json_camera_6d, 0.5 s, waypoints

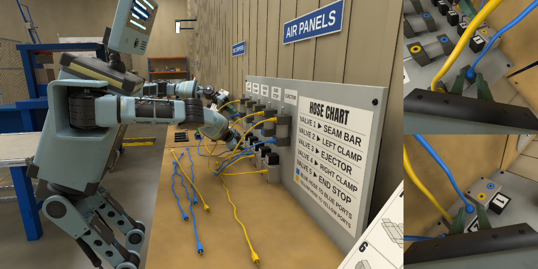R 209 60 1306, 62 41 67, -9 -81 58, 25. L 191 -126 1443, 71 62 -34, -4 50 86, 25. Base. Camera 466, -3 -97 -26
{"right": {"position": [0.209, 0.060, 1.306], "rotation": [-0.777, 0.420, 0.469, -0.088, -0.810, 0.580], "gripper": 0.025}, "left": {"position": [0.191, -0.126, 1.443], "rotation": [-0.708, 0.597, -0.378, -0.035, 0.504, 0.863], "gripper": 0.025}, "base": [0.000, 0.000, 0.000]}

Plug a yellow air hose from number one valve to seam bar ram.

{"right": {"position": [0.131, -0.010, 1.334], "rotation": [-0.775, 0.412, 0.480, -0.067, -0.808, 0.585], "gripper": 0.025}, "left": {"position": [0.140, -0.172, 1.448], "rotation": [-0.678, 0.586, -0.443, -0.151, 0.479, 0.865], "gripper": 0.025}, "base": [0.000, 0.000, 0.000]}
